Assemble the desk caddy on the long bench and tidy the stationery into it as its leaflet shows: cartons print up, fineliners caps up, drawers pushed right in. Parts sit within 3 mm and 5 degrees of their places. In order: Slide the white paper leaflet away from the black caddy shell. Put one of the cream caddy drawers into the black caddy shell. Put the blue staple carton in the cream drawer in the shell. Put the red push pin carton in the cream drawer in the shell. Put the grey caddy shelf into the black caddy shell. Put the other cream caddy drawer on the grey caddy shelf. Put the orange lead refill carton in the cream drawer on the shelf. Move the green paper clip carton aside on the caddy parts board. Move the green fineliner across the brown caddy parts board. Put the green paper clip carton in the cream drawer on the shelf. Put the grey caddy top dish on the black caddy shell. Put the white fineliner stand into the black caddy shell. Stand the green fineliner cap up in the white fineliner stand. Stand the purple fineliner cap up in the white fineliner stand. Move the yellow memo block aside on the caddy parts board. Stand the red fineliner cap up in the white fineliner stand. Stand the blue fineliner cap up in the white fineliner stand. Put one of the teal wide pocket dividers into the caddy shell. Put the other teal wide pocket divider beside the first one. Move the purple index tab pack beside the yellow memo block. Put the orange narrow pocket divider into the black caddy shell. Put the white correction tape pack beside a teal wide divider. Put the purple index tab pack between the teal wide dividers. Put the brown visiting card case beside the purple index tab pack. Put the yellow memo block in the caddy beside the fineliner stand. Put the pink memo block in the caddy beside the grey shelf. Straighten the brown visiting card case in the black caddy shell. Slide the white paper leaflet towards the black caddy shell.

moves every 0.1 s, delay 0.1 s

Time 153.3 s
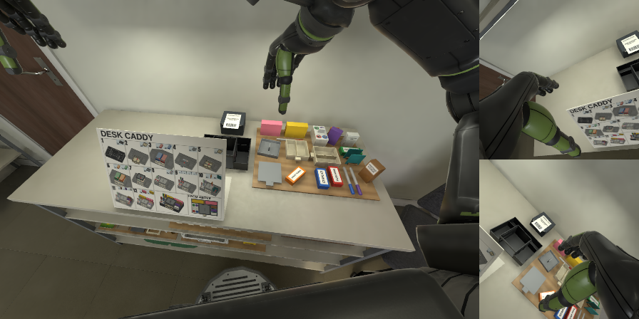C550 R519547336493600495484504599085t515497624i521596626m504597625r488597622l472597606e596531306 L416526331500600500513500401096t515512623i521394624m504394625r487393622l472396602e383535272 E492550

R470494498486497524500t500512500i500488500m500488500r500488500l501486503e497519507
R471498496486499526500t500512500i500490500m500488500r500488500e497528508
R475500494485502526500t500508500i500495500m500498500r500494500l500493501e501530505
R480500493485504526500t500502500i500497500m500497500r500496500l500498500e506528500
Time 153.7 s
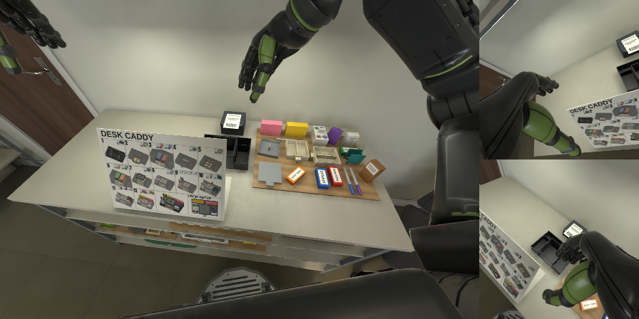C550 R504544335460588475476517596057t515510624i521582625m504583625r488584622l473584609e594539309 L416526331500600500513500401096t515512623i521394624m504394625r487393622l472396602e383535272 E492550

R487501492485507525500t500506500i500496500m500497500e512527495
R493503491485509524500t501518497i500489499m500492499r500499500
R499504491485512523500t500506500i500496500m500498500
R503506492486514522500t500495500i500503500m500501500
